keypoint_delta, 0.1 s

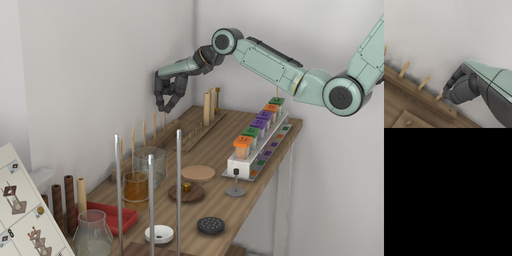R -67 578 1697, -21 97 8, -91 -22 34, 0, tips 20 49 148, 24 65 150, 8 52 79, -14 49 71. Base. Camera 681, 0 35 94, 100 -1 0

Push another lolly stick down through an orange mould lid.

R500492500504501499495499502t501514495i501486495m500501498r500501498 B500500500
